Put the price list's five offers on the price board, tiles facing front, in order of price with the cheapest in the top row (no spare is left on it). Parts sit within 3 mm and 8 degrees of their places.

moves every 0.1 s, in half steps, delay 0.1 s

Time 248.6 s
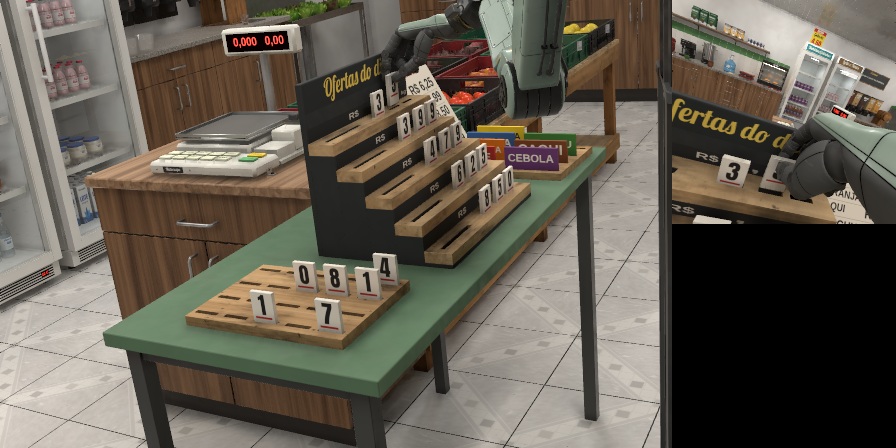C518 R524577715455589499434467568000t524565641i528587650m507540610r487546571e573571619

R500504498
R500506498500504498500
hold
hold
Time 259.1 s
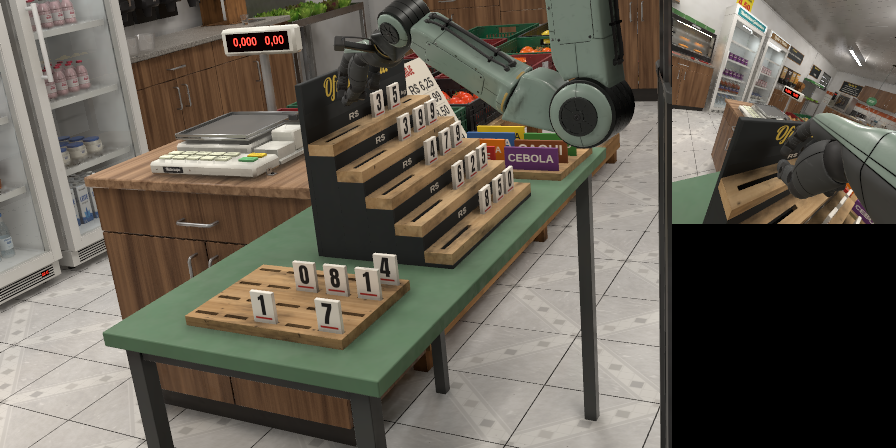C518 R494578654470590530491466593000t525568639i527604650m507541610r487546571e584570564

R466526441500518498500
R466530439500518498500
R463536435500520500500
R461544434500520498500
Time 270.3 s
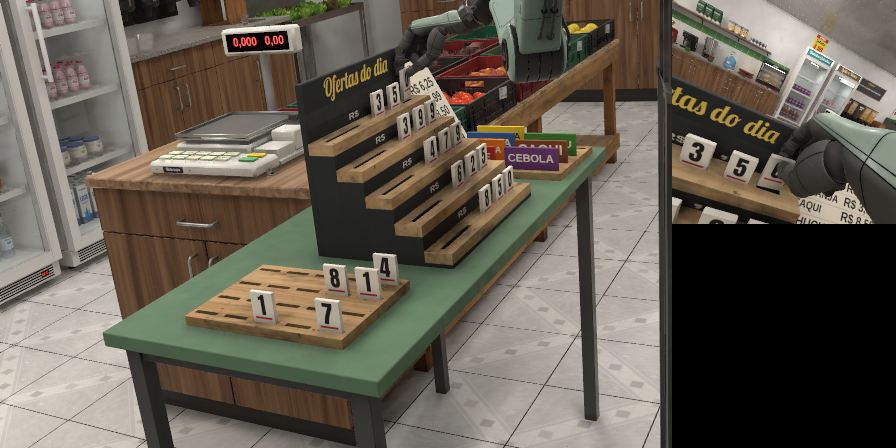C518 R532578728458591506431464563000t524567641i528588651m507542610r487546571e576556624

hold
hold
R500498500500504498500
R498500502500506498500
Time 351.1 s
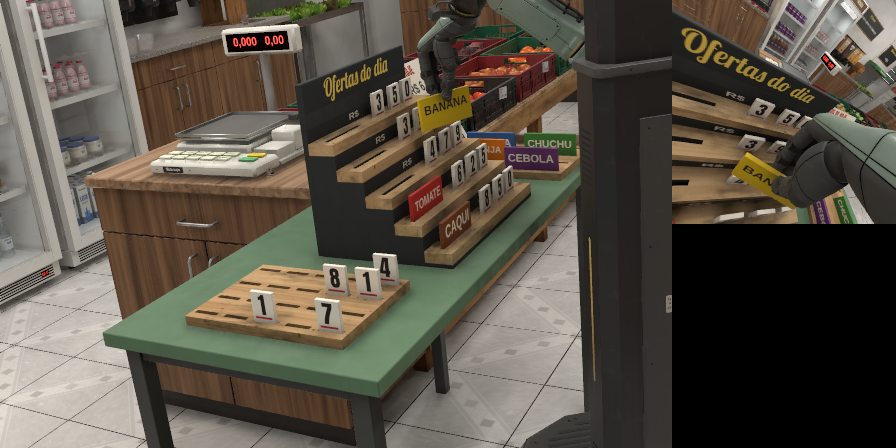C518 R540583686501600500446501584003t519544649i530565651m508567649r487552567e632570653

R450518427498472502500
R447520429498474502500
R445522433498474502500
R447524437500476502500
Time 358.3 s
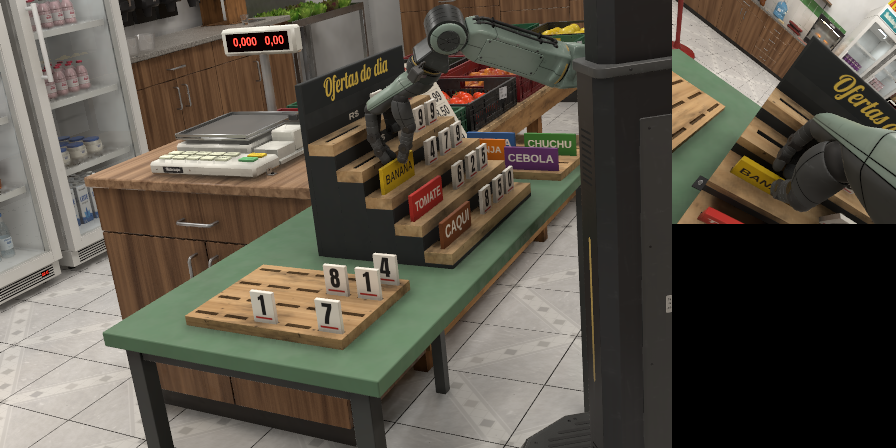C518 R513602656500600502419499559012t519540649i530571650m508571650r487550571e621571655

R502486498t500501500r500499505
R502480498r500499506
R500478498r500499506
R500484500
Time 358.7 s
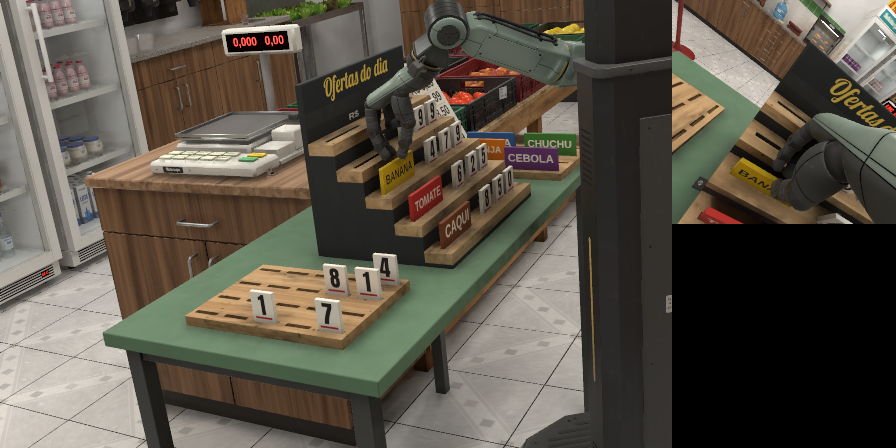C518 R514599656500600502419499559011t519541649i530571650m508571650r487549576e620571655

hold
Rr500500501
hold
Ri501500500
R502498500500502500500t500497500i501503500m500503500
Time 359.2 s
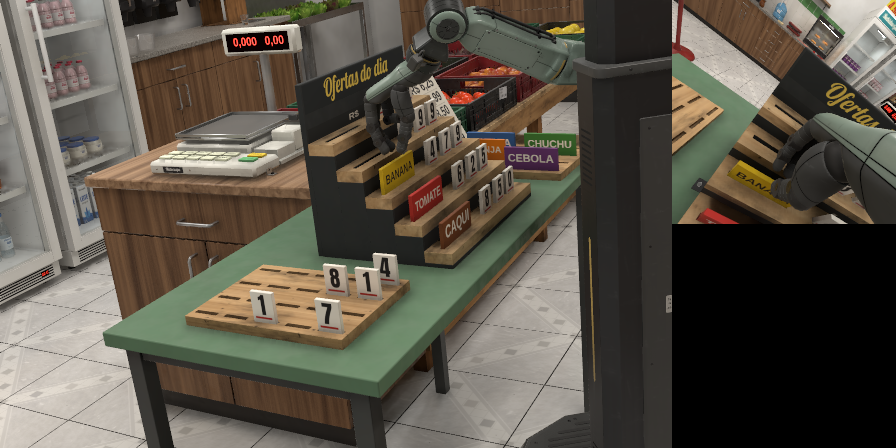C518 R514597656500600502419499559011t519541649i530571650m508571650r487548579e619571655

R502494502500504500500t500494500i500507500m500506500
R507490507500506500500t500492500i500508500m500508500
R512486517500510500500i500506500
R521486528500512500500
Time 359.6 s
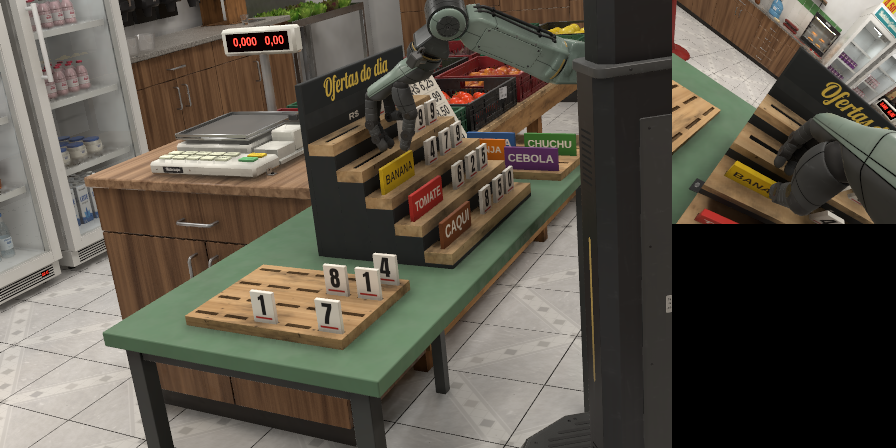C518 R515595657500600502422499563026t519534649i531579650m508579650r487548579e619571655

R528486535500514500500
R535484545500518500500
R542482552502520498500
R544484560502522498500
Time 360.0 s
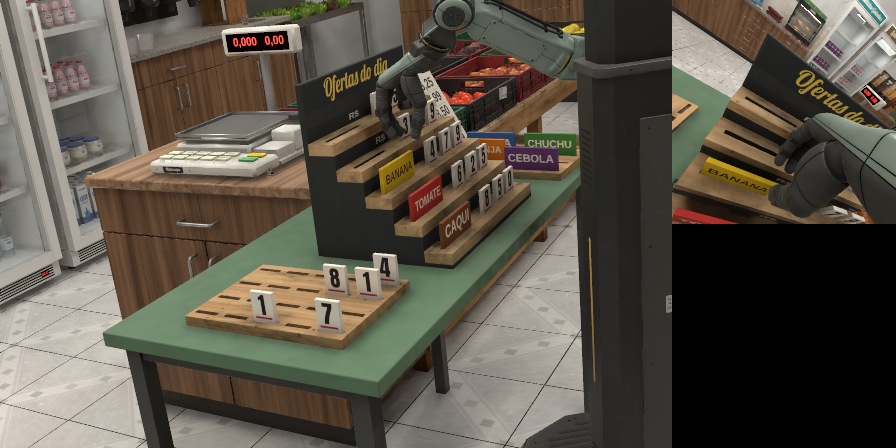C518 R523592667500600501431499572028t519533649i531580650m508580650r487548579e624571655

R545486568500524500500
R548488576500528500500
R549488581502530498500
R549492583502532498500
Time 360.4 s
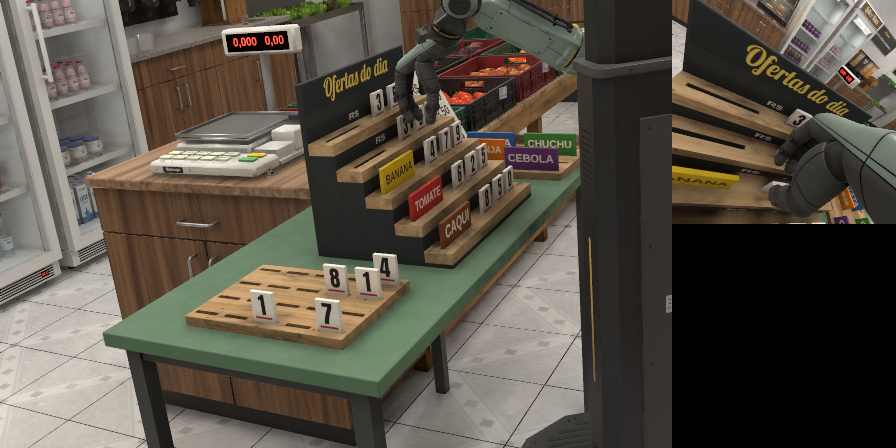C518 R533589683501600501447500585028t519533649i531580650m508580650r487548579e628570654

R549494583502532498500
R551498585502532498500
R551502583502532498500
R551506583502530500500
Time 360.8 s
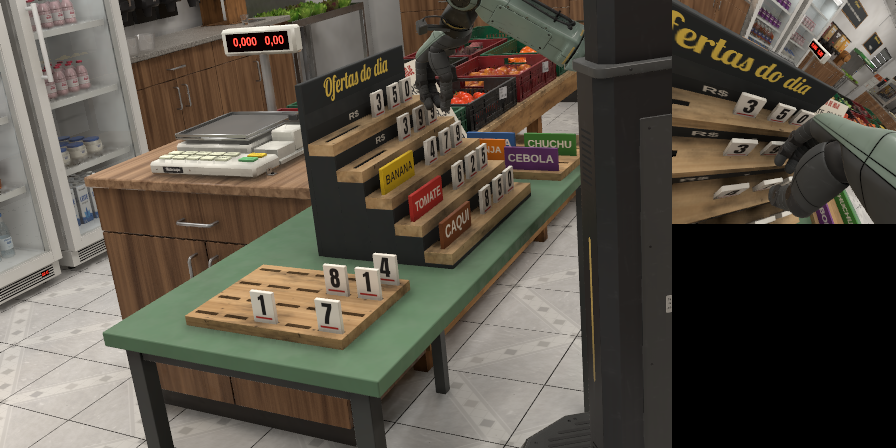C518 R544588701501600500468501595028t519533649i531580650m508580650r487548579e629570651

R551510585504528500500
R547514586504528500500
R543518584504528500500
R537524583504528500500
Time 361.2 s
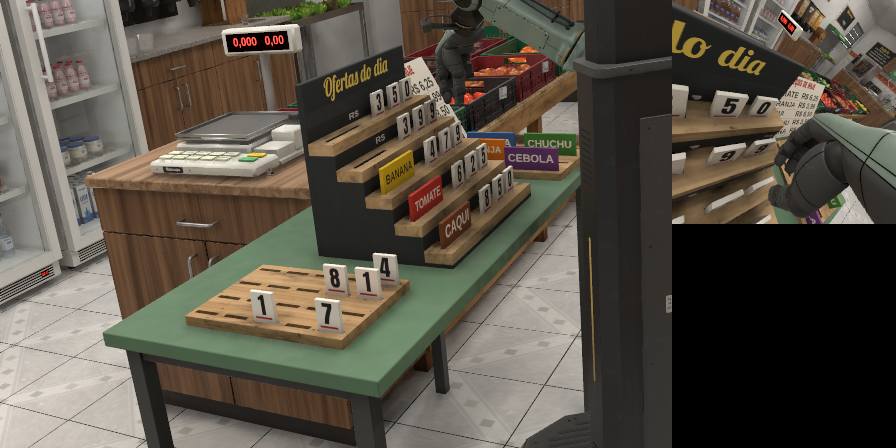C518 R555591720501600500489500599028t519533649i531580650m508580650r487548579e627570649

R533530585502528500500
R531536587502526500500
R529540588504526500500
R527544586504524500500
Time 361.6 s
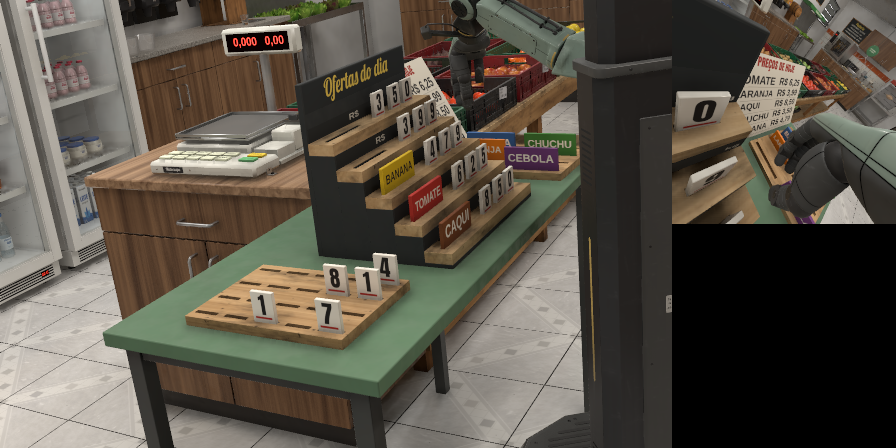C518 R562599739501600500509500600028t519533649i531580650m508580650r487548579e621571652

R525544586504524500500
R523544584504526500500
R523544584504526500500
R522542582504524500500
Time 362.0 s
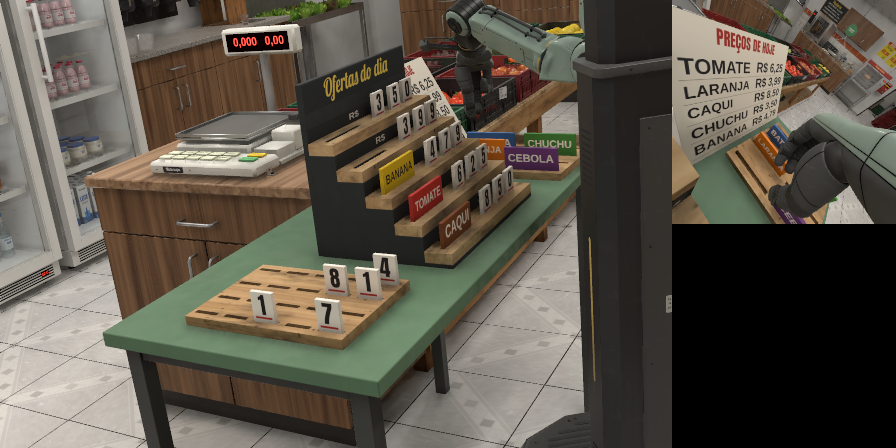C518 R567609757500600501528499596028t519533649i531580650m508580650r487548579e613571660

R520538578504524500500
R519536570504522500500
R516534563502520500500
R515534551502518500500
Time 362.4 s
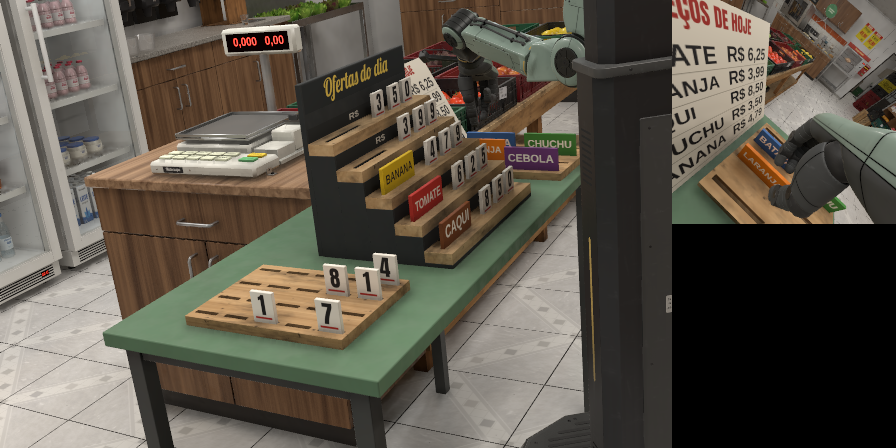C518 R572617772501600501544499590028t519533649i531580650m508580650r487548579e607569671

R512532541504514500500
R507530529502512500500
R504526520502510500500
R503522512502508500500
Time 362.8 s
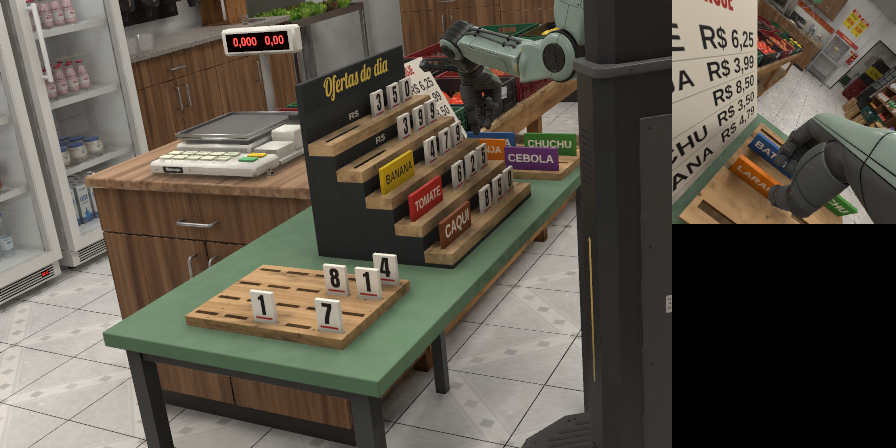C518 R574623779501600502552498585028t519533649i531580650m508580650r487548579e605568676

R502518504502506500500
R500510502
R498502500500502500500
R500500500
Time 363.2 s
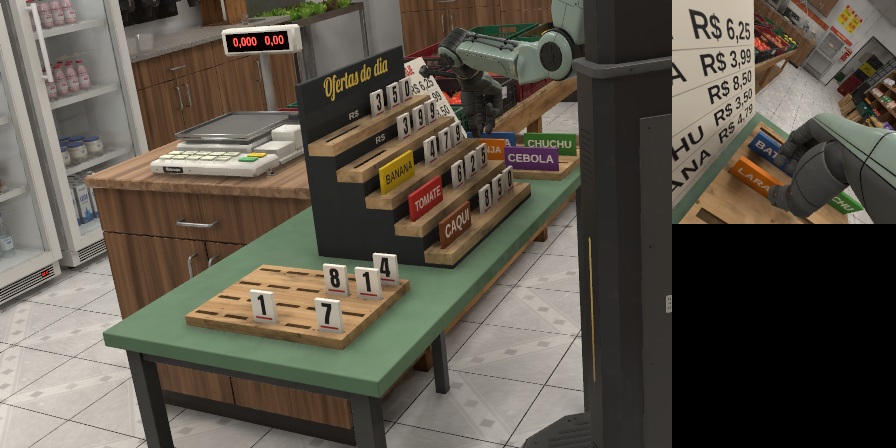C518 R574626780501600502555498583028t519533649i531580650m508580650r487548579e604567677

hold
hold
R500504500
R500508502
R500512502
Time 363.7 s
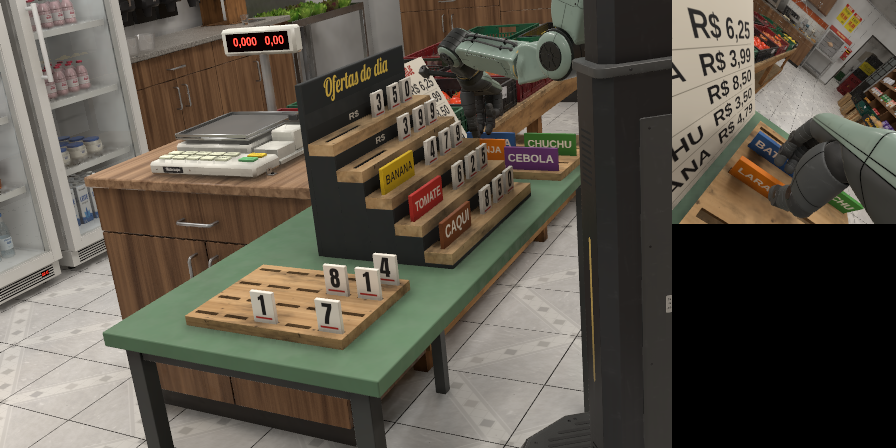C518 R574627780501600502555498583028t519533649i531580650m508580650r487548579e604567678

R498514500
R498516500
R500514500
R500512500
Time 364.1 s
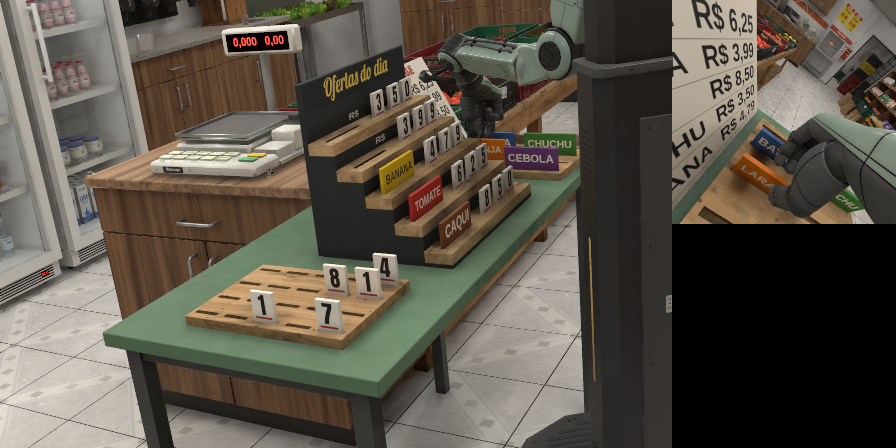C518 R574630780501600502555498583028t519533649i531580650m508580650r487548579e604567678

R500510498500498500500
hold
hold
hold
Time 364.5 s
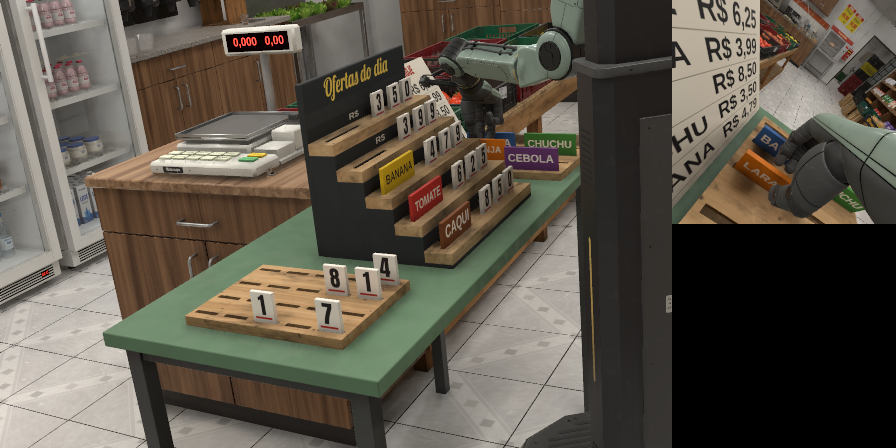C518 R574632780501600502554498584028t519533649i531580650m508580650r487548579e604567678

Rt500505500i500496500m500496500
Rt500506500i500494500m500495500
Rt500506500i500494500m500495500
Rt500505500i500494500m500495500
Rt500505500i500494500m500495500
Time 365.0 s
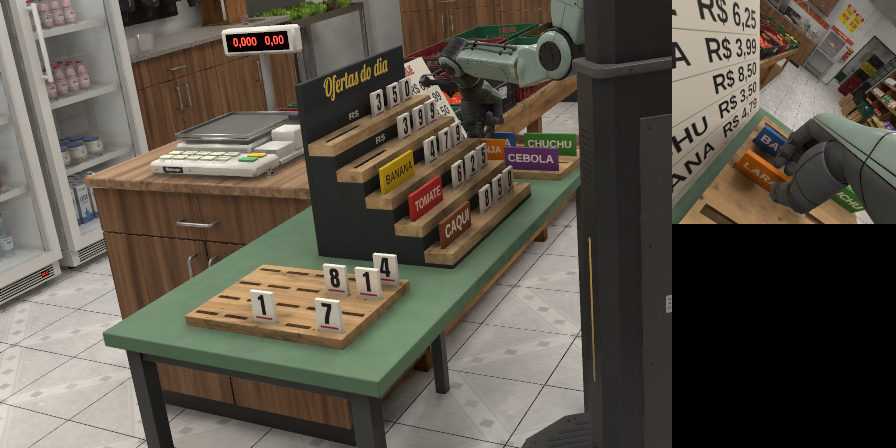C518 R574632780501600502554498584016t519539649i531574650m508575650r487548579e604567678

Rt500505500i500494500m500495500
Rt500505500i500494500m500494500
Rt500505500i500494500m500494500
Rt500500499i500499499m500494499
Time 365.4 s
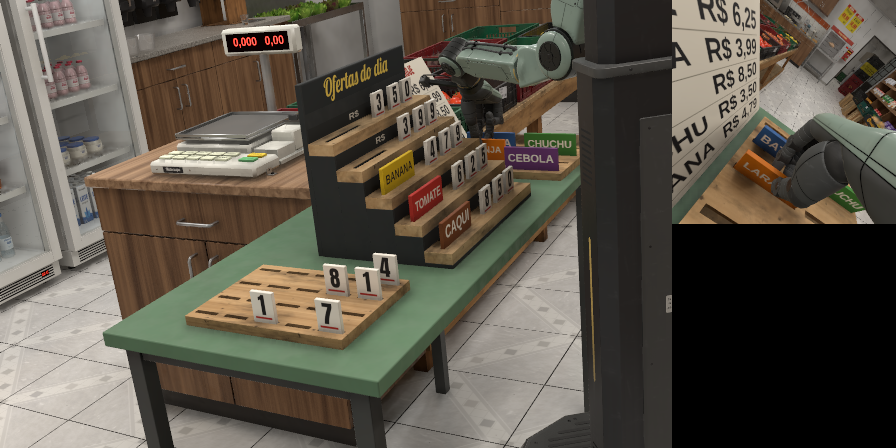C518 R574631780501600502554498584005t519543649i531567651m508568650r487548579e604567678

Rt501505498i499496498m500498498
Rt501512496i498494498m499497498r500500498
Rt502518494i498492497m499496497r500500496
Rt502518494i498491497m499494497
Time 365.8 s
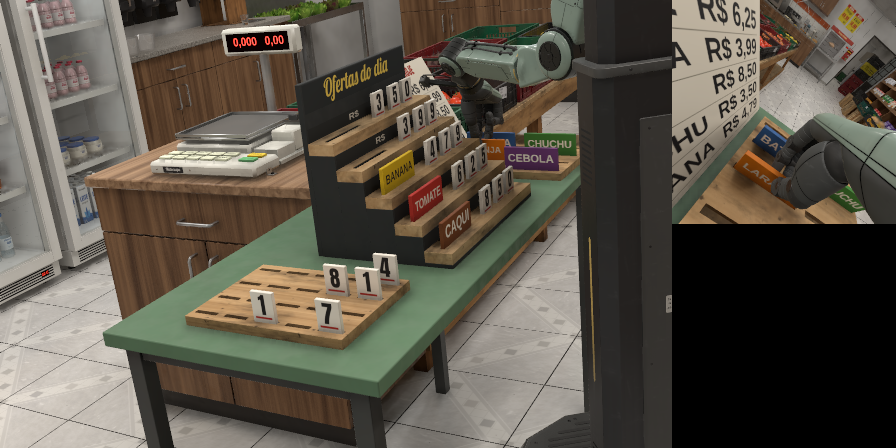C518 R574632780501600502554498584004t519544649i531566650m508567650r487548578e604567678

R500500500r500500496
Rt502516495r500500497
Rr500500497
Rr500501497
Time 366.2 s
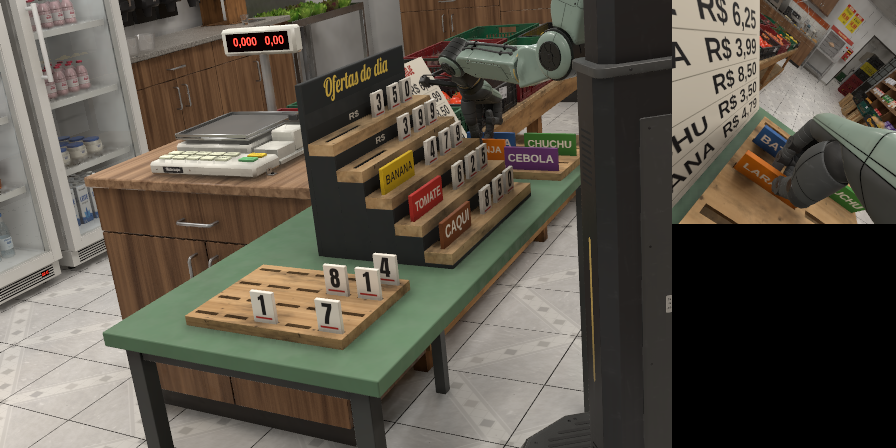C518 R574632780501600502555498584003t519544649i531566650m508567650r487548573e604567678

hold
Rr500501497
R500496500
R500492500r500501497
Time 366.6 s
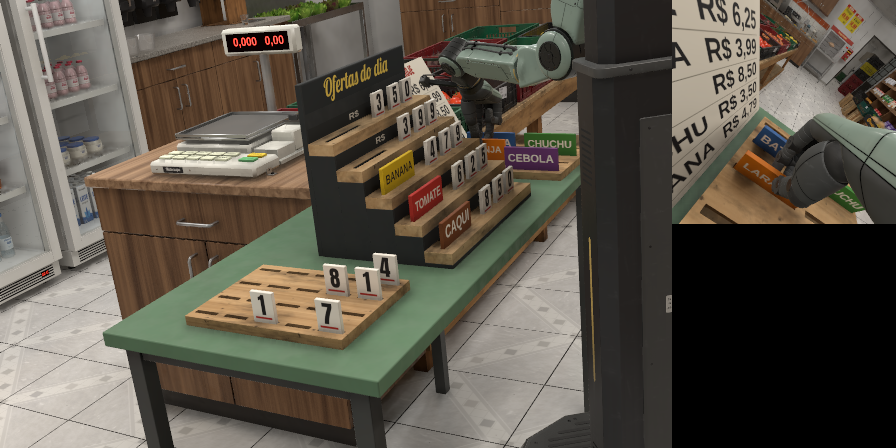C518 R574631780501600502555498584003t519544649i531566650m508567650r487550570e604567678

R500488500
R500484500
R500480500r500501499
R500476498500498500500
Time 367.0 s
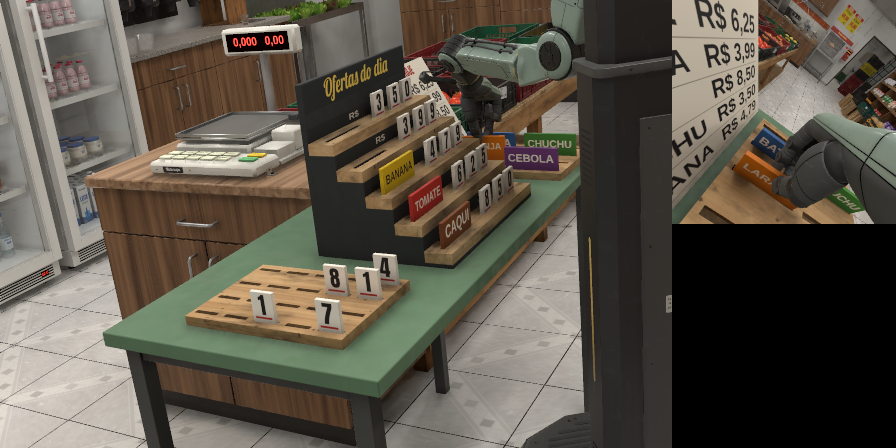C518 R574629780501600502555498584003t519544649i531566650m508567650r487551568e604567677

R499470494500494500500
R499464490500492500500
R498460482500488500500
R497456472500486500500
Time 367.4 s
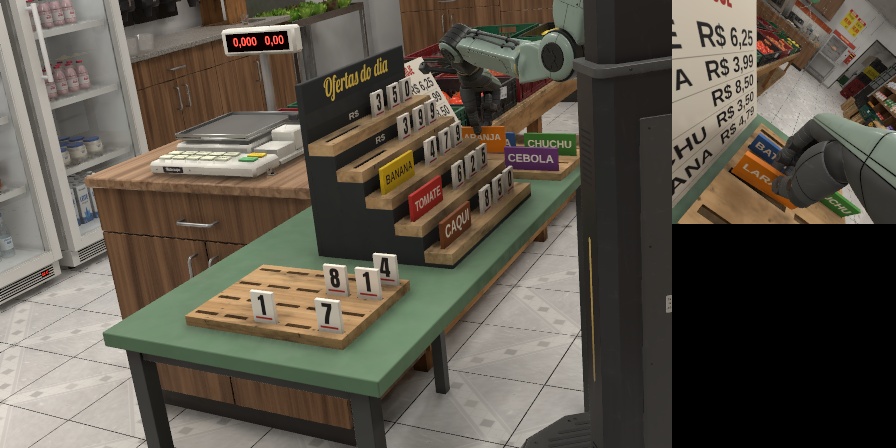C518 R573621779501600503550497586003t519544649i531566650m508567650r487551567e606568674

R496450462500484500500
R495446452498482500500
R496442444498480500500
R498438438500478500500
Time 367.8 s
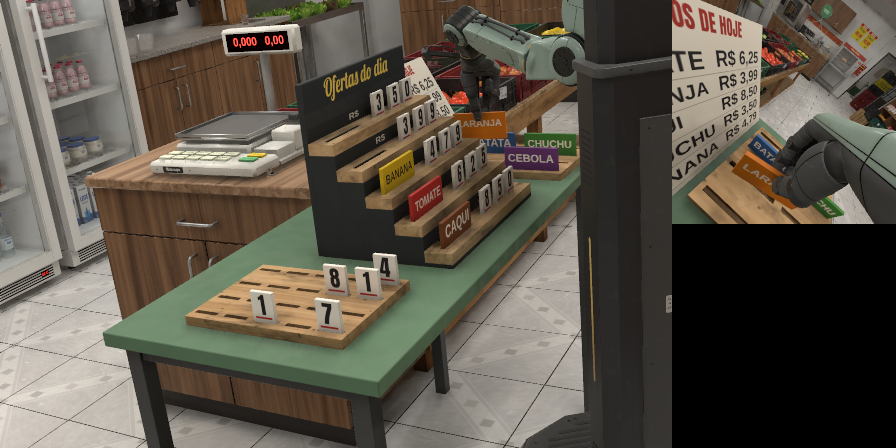C518 R573610770500600503539497592003t519544649i531566650m508567650r487551567e610570666

R495438434498478500500
R491440433498478500500
R491442433498476500500
R491446431498476500500
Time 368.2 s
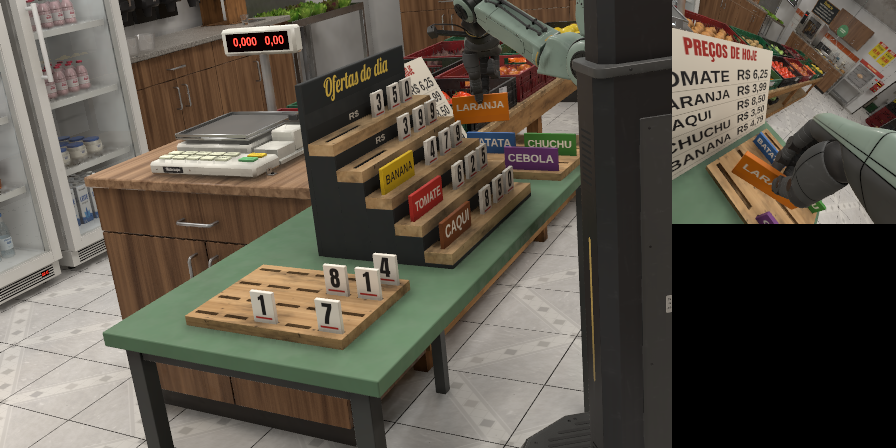C518 R571596755500600503523497597003t519544649i531566650m508567650r487551567e616571657

R491448429498474500500
R486450425498474500500
R478458424496474500500
R470466425496474498500
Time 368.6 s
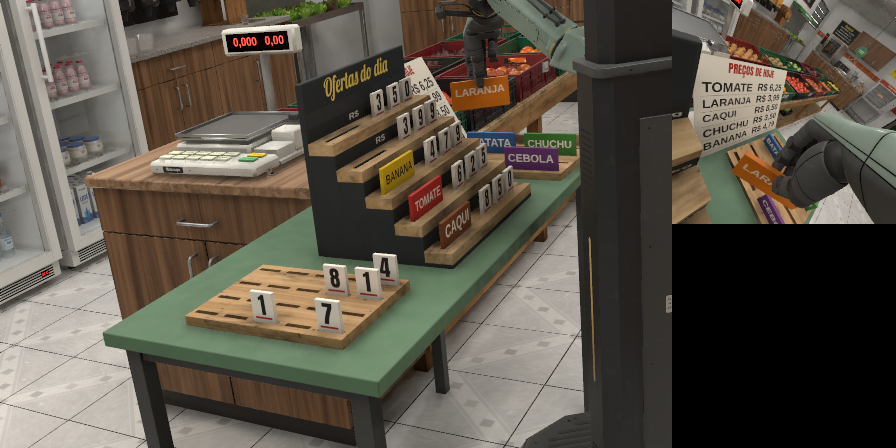C518 R569585739499600503503497600003t519544649i531566650m508567650r487551567e622571650

R462474425498472498500
R456482424498472500500
R454490422496474500500
R450496423496474500500
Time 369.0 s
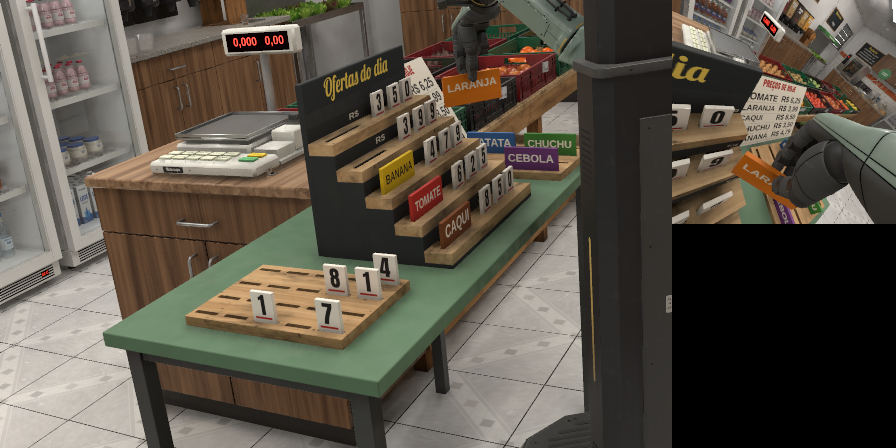C518 R560580722500600503483497598003t519544649i531566650m508567650r487551567e627570648

R446500425498474500500
R442502427498474500500
R441506430498474500500
R441508434498474500500
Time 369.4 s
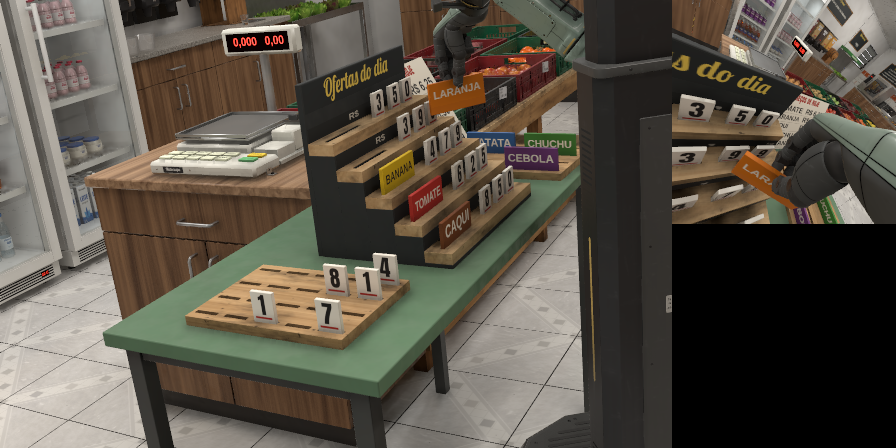C518 R549579706500600503464498593003t519544649i531566650m508567650r487551567e629570650

R439506436496476502500
R437504436496476502500
R435504436498476502500
R433504436498476502500
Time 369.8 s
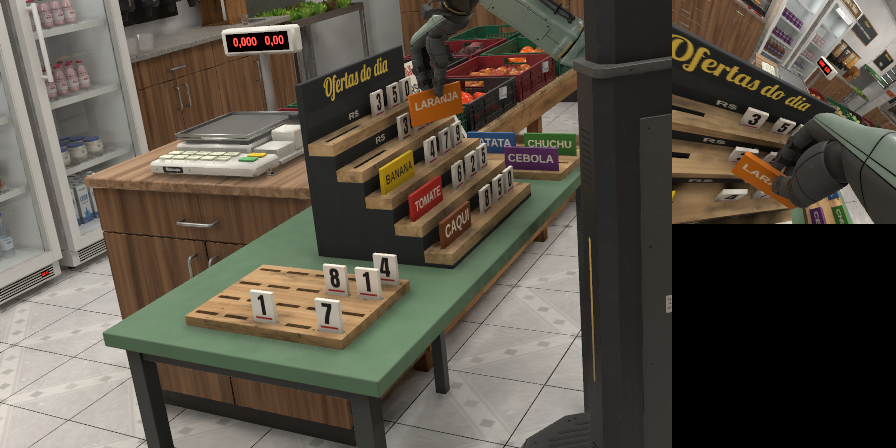C518 R538580694500600502450498586003t519544649i531566650m508567650r487551567e627571653

R431504437498476500500
R431504437498476500500
R432506441498478502500
R434508446498480502500
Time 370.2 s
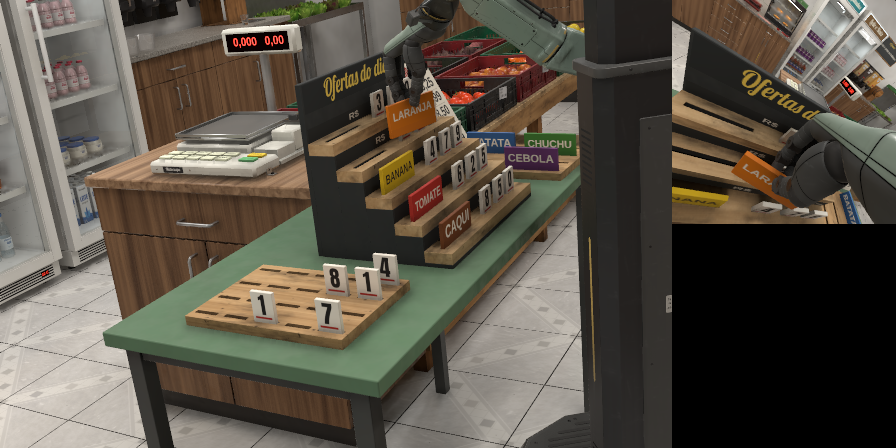C518 R521581678499600502433498575003t519544649i531566650m508567650r487551567e616571655

R441510454498480502500t501516495
R448508459498482502500
R454508464498484502500
R461508470498486500500
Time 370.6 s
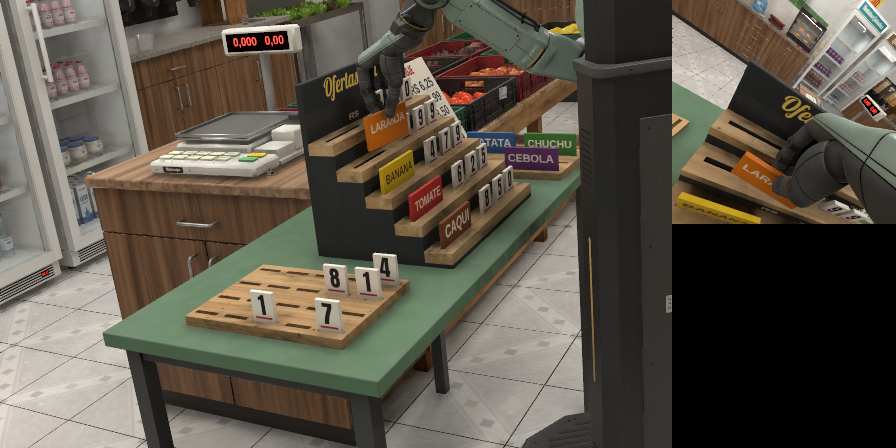C518 R509583668498600502424498565003t519545649i531566650m508567650r487551567e609571654

R467508475498488500500
R476508480500490502500
R485506487500492502500
R493506495498494500500
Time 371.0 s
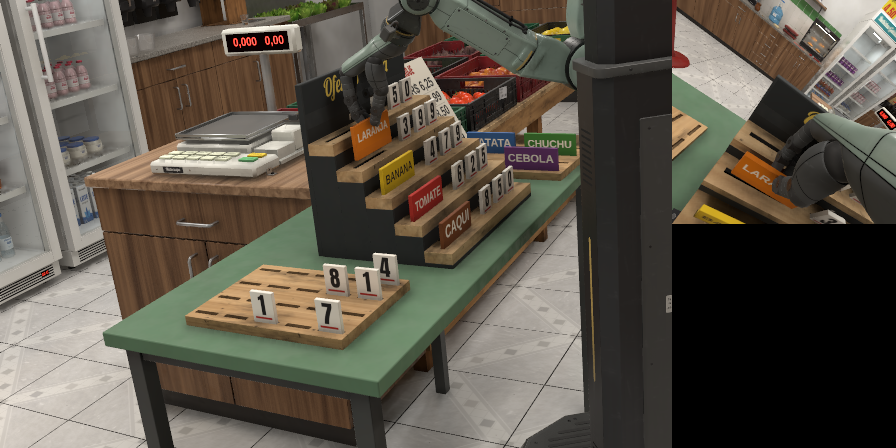C518 R503585663498600501418498558003t519545649i531566650m508567650r487551567e605570654

R498504498498496500500
R500502500500498502500
hold
hold
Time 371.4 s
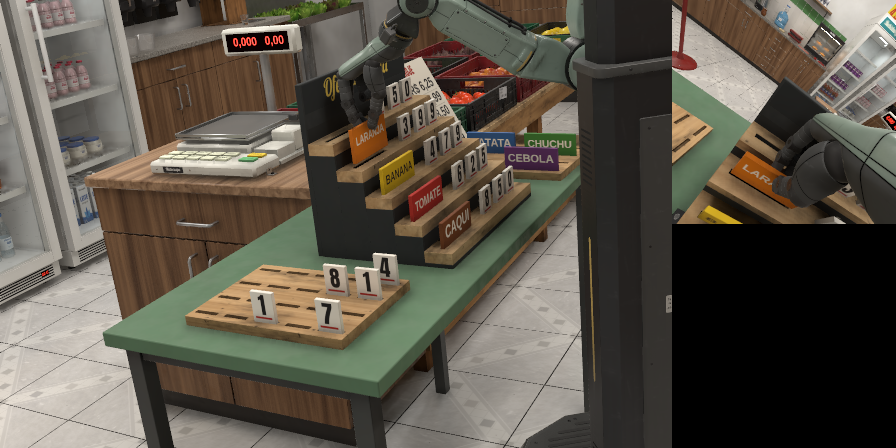C518 R502586663498600501417498556003t519545649i531566650m508567650r487551567e606570654

hold
hold
R500502500
R500504500500500502500
R500504500498500502500
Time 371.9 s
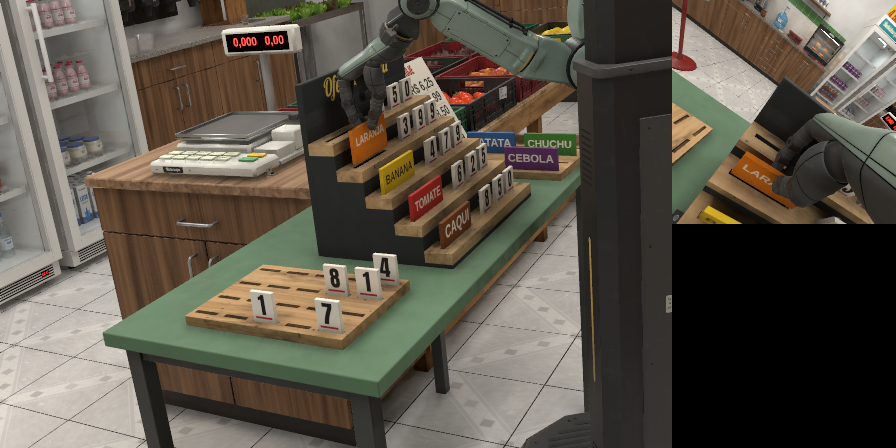C518 R502587663497600501417497556003t519545649i531566650m508567650r487551567e607570654

R500504500498500502500
R500504500
hold
hold
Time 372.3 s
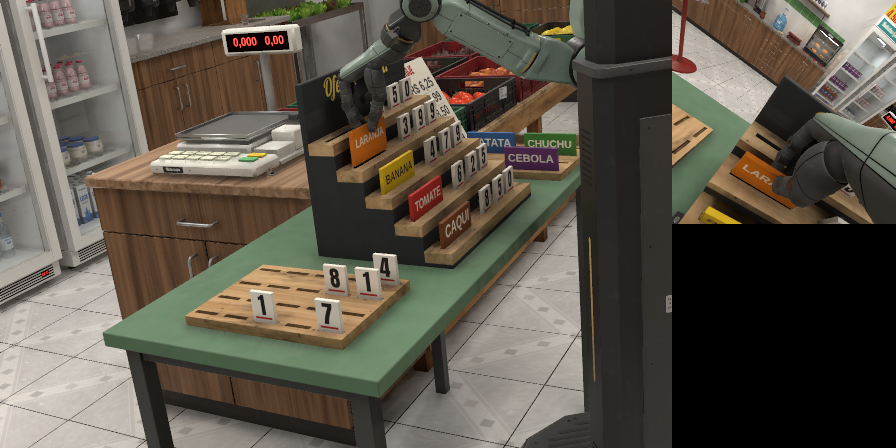C518 R502587663496600500417497556003t519545649i531566650m508567650r487551567e608571654

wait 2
R502502502500500502500
R502504502
R502504502
R500504500
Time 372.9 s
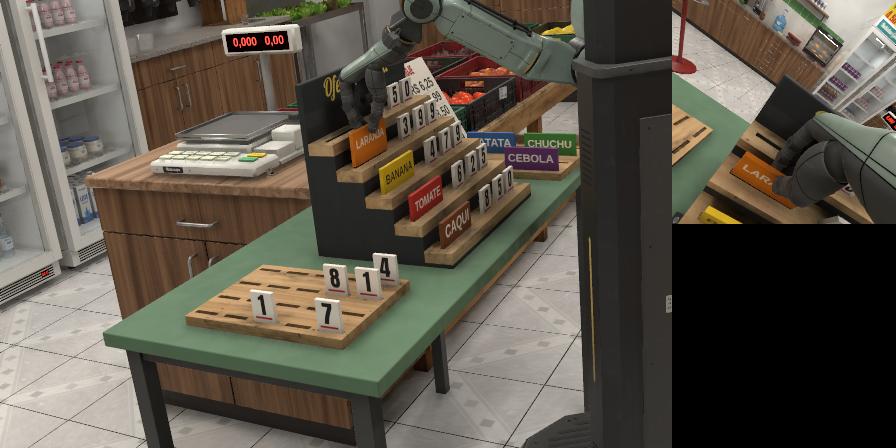C518 R502588663495600500417496556003t519545649i531566650m508567650r487551567e609571654

R498506498
R498508498
R500508500
R502506500
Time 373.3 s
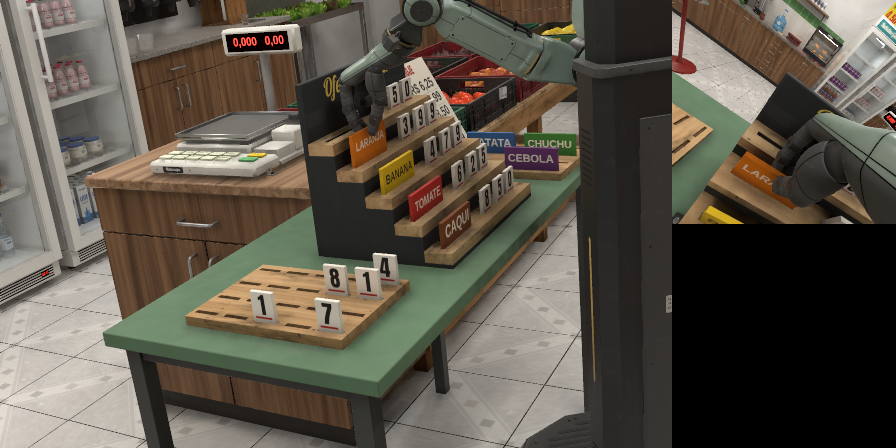C518 R502589663495600500417496556003t519545649i531566650m508567650r487551567e609571654

hold
hold
hold
Rt501508498i499495499m500497499
Rt501500500i500499500m500499500
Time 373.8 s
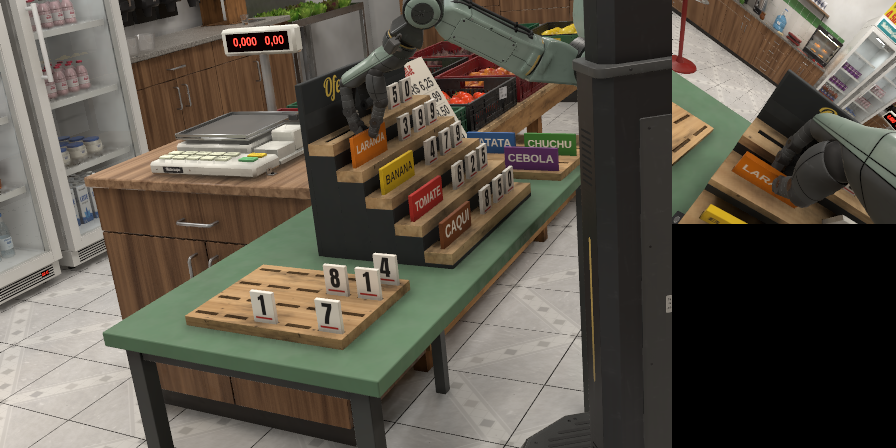C518 R502590663495600500417496556003t519544649i531566651m508567650r487551567e610571654

Rt500499500i500501500m500501500
hold
Rt500500499i500501499m500501499
Ri500502500m500501500
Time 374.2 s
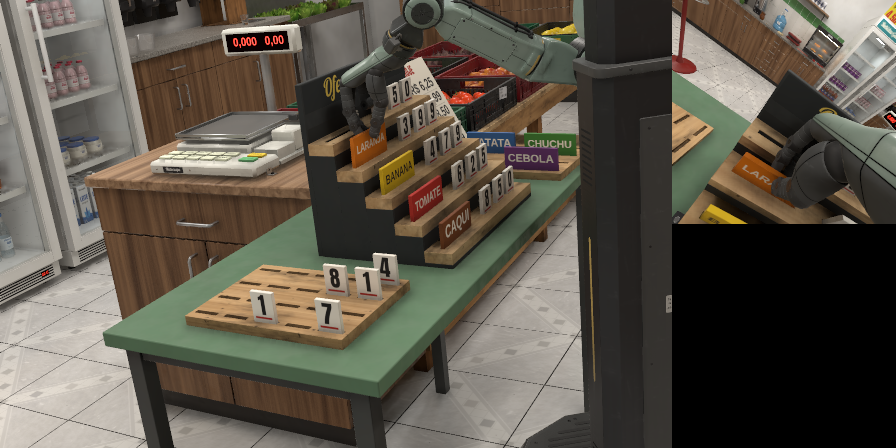C518 R502590663495600500417496556006t519542649i531567651m508569650r487551567e610571654

Rt500497500i500504500m500503500
Rt500497500i500503500
Rt500499500i500503500r500499504
Rr500498506
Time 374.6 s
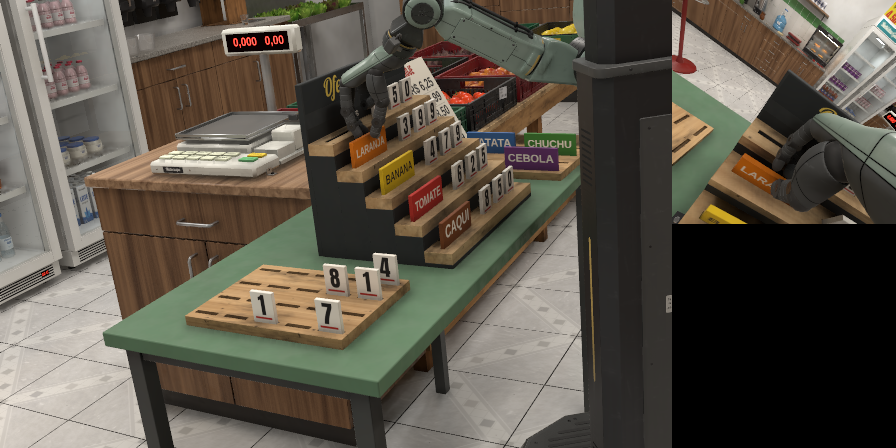C518 R502590663495600500417496556012t519540649i531571650m508571650r487551568e610571654

R500498500i500501500r500499507
R500496502t501501500r500499507
R500492502r500499506
R502486500i500499500
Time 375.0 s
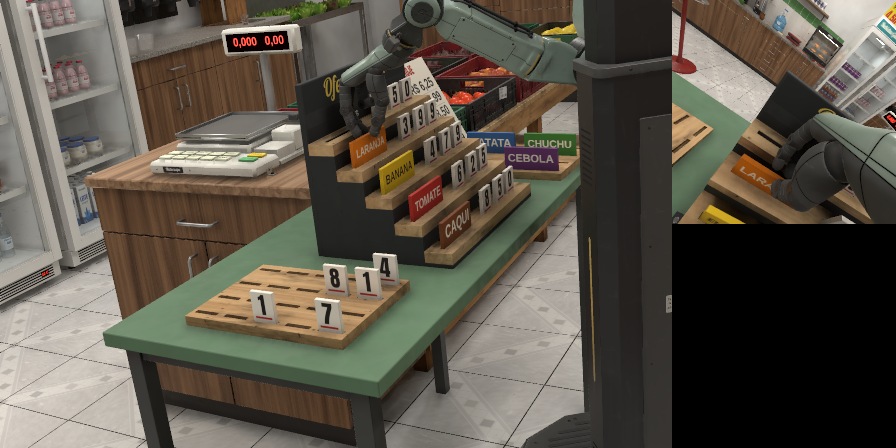C518 R502589663495600500417496556011t519541648i531572650m508572650r487549577e609571654

R502482498r500499502
R502480498r500500501
R502484500r500500501
R502492500
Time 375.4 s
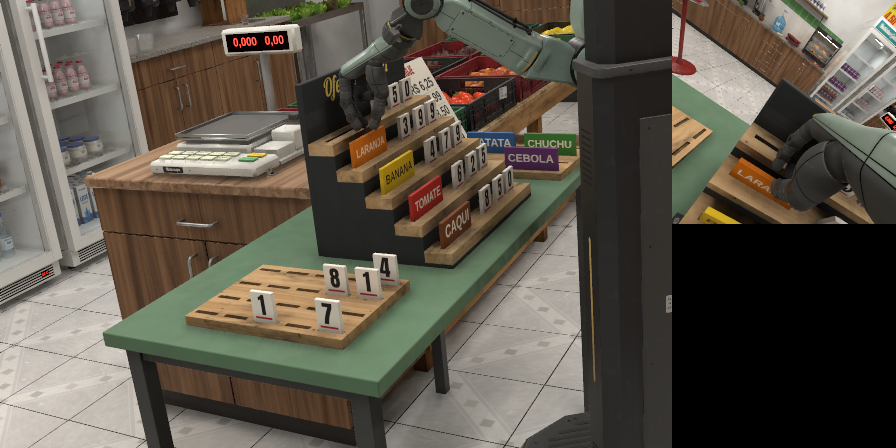C518 R502585663495600500417496556011t520541648i531571650m508572650r487548579e608571654

hold
hold
Rt501507499i499503500m499494498r500500496
Rt503516495m499493497
Rt503516494i499503500m499493497
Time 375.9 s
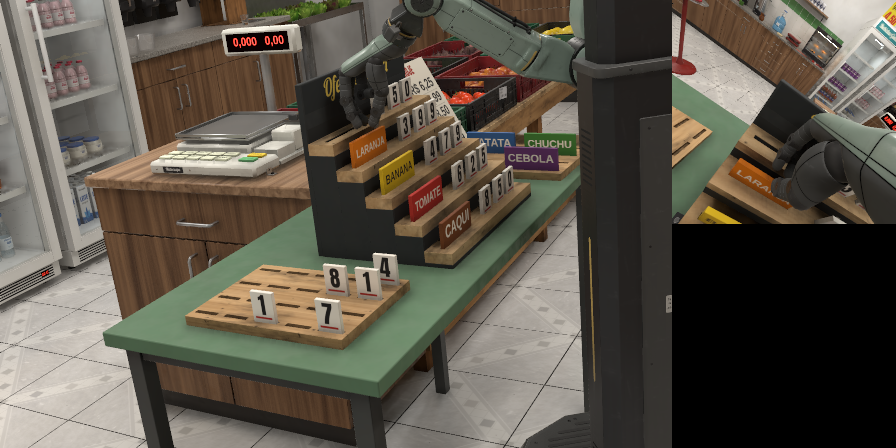C518 R503585663495600500417496556003t521548647i530573650m507567648r487548577e608571654

Rt503515494i499503500m499494497r500499498
Rt502511496i499503500m499494497r500498498
Rt501509497i499503500m500494497
Rt501508497i499504500m500494496r500499498
